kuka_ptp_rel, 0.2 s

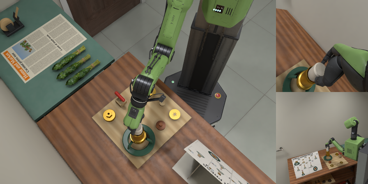R joints 28 4 97 -88 6, 609 -194 225, 0 0 -100, 99 -12 0, 27, tips 15 17 124, 15 74 125, 6 45 64, -10 42 57. Torso joints 848. Camera 912 -24 1271, -39 -19 -90, -36 93 -4

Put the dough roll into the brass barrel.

PTP_REL {A1 -1.08, A2 -0.06, A3 -1.33, A4 2.42, A5 0.08}
GRIP(11.4)
